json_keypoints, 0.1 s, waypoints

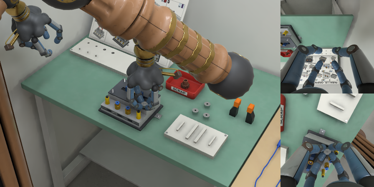R 495 -66 77, -1 0 -100, -97 25 0, 18, tips 0 -19 178, 19 -1 178, 0 19 178, -19 0 178. L 380 303 221, 46 7 -88, -72 61 -33, 50, tips 0 35 179, 35 0 179, 0 -35 179, -34 0 179. Base. Camera -348 -800 1102, 56 50 -66, 67 -74 0
{"right": {"points": [495.8, -66.0, 197.3, 513.7, -70.9, 77.3, 476.7, -61.5, 77.4], "thumb": [0.0, -18.6, 177.8], "index": [19.2, -0.6, 177.6], "middle": [0.3, 19.1, 178.1], "ring": [-19.2, -0.3, 178.1]}, "left": {"points": [324.9, 295.4, 327.1, 355.3, 324.6, 209.4, 405.4, 281.9, 232.4], "thumb": [0.0, 34.8, 179.2], "index": [35.0, 0.0, 178.9], "middle": [0.0, -34.6, 178.9], "ring": [-34.1, 0.0, 178.7]}, "base": [0.0, 0.0, 0.000]}

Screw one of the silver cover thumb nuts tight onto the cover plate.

{"right": {"points": [494.9, -66.1, 197.0, 504.3, -73.2, 77.0, 485.4, -59.9, 77.0], "thumb": [0.0, -7.4, 171.9], "index": [3.2, 0.4, 168.9], "middle": [0.1, 2.2, 168.4], "ring": [-2.2, -0.2, 168.1]}, "left": {"points": [324.9, 295.4, 327.3, 355.1, 324.3, 209.6, 405.2, 282.6, 232.5], "thumb": [0.0, 34.5, 178.3], "index": [34.9, 0.0, 178.5], "middle": [0.0, -34.4, 178.4], "ring": [-34.4, 0.0, 178.4]}, "base": [-0.2, 0.0, 0.000]}
